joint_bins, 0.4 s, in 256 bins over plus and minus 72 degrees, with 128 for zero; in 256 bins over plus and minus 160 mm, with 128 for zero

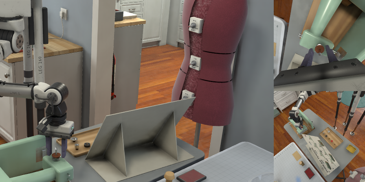R joints 39 80 -87 93 80 -94 -92, 780 71 139, 0 0 -100, -57 -82 0, 41. Torso joints 666. Base. Camera 2052 -250 901, -84 41 -37, 41 91 7

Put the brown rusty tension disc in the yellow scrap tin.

128 128 128 128 128 128 128 84 128 128 128 128
